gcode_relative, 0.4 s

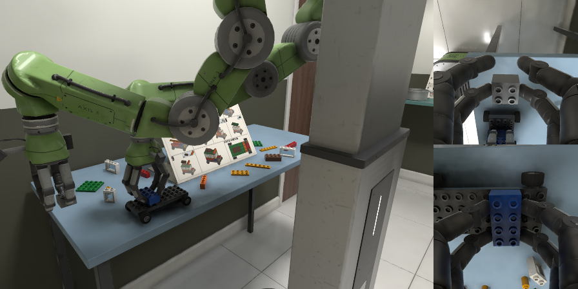R 304 258 57, 0 0 -100, 0 100 0, 25, tips 18 -21 146, 18 21 146, -18 21 146, -18 -21 146. L 310 470 119, 0 0 -100, 100 -1 0, 22, tips 18 19 146, 18 -19 146, -18 -20 147, -18 21 147. Base. Camera -306 587 413, 69 -66 -31, -69 -72 0

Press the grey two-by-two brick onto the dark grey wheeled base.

T1 G91 G1 X1.0 Y0.0 Z-2.3 A0.0 B0.0 C0.0 S11.0
T2 G91 G1 X0.0 Y0.0 Z0.0 A0.0 B0.0 C0.0 S22.6
